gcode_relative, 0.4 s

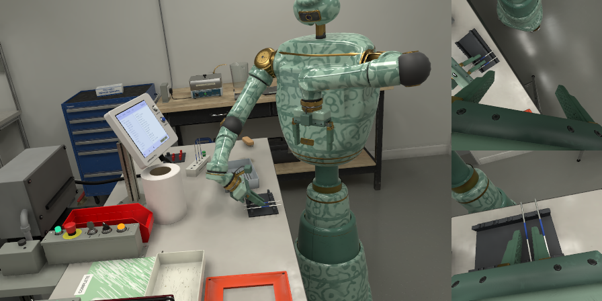R 384 -57 27, -50 50 -70, 71 71 0, 19. L 321 134 273, 0 0 -100, 0 100 0, 110. Base. Camera 1387 790 769, -66 -66 -37, -67 73 -11

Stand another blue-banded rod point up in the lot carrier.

T1 G91 G1 X-0.4 Y-0.6 Z-2.3 A0.1 B0.1 C0.0 S0.0
